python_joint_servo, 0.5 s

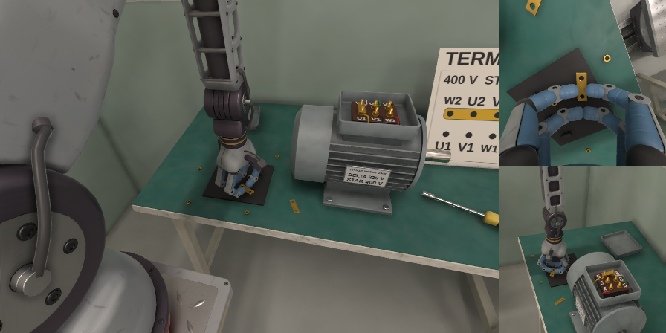R joints 5 47 129 -4 4 -153, 664 -36 29, 0 0 -100, -89 47 0, 8, tips 18 -13 131, 18 11 131, -18 7 130, -18 -6 130. Torso joints 455. Base. Camera 225 -214 535, 70 23 -68, 25 -96 -7
arm.servo_j([0.085, 0.826, 2.245, -0.068, 0.071, -2.675])
arm.gripper.move(0.008)
arm.move_thumb(0.018, -0.013, 0.131)
arm.move_index(0.018, 0.011, 0.131)
arm.move_middle(-0.018, 0.007, 0.130)
arm.move_ring(-0.018, -0.006, 0.130)
torso.move(0.455)
base.move(0.000, 0.000, 0.000)

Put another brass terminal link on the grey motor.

arm.servo_j([0.093, 0.780, 2.254, -0.044, 0.108, -2.666])
arm.gripper.move(0.000)
arm.move_thumb(0.018, -0.009, 0.129)
arm.move_index(0.018, 0.006, 0.129)
arm.move_middle(-0.018, 0.004, 0.129)
arm.move_ring(-0.018, -0.004, 0.129)
